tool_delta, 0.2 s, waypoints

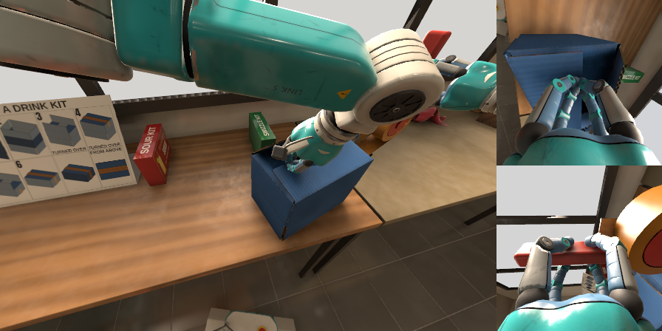R 364 116 401, -45 7 89, -60 72 -36, 27, tips 0 -20 123, 20 0 122, 0 21 123, -21 0 123. L 97 248 269, -22 89 39, -93 -32 19, 0, tips 0 4 123, 6 0 123, 0 -4 123, -6 0 124. Base. Head 6 44. Camera 466, 0 69 72, 100 0 0

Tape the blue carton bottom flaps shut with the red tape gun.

R499500500500500500485t499525485i463503470m497458459r540503468 L503498514498499500500t500469473i461500458m500539456r542500454 B500500500
